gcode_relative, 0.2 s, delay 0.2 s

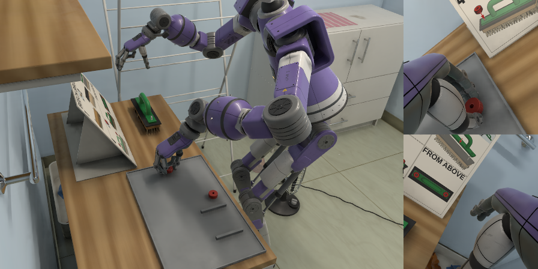R 556 -234 137, 10 2 -99, 96 27 10, 96, tips 15 -12 123, 23 106 124, 6 106 125, -10 40 66. L 442 281 27, 0 0 -100, -97 -26 0, 19, tips 15 -30 124, 24 -64 125, 6 -64 125, -10 -41 61. Base. Camera 484 1176 791, -13 -81 -58, -99 13 4

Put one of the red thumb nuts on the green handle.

T2 G91 G1 X0.3 Y0.4 Z7.4 A0.0 B0.0 C0.0 S4.5
T2 M100 (ring) 0.0 -0.5 -2.1
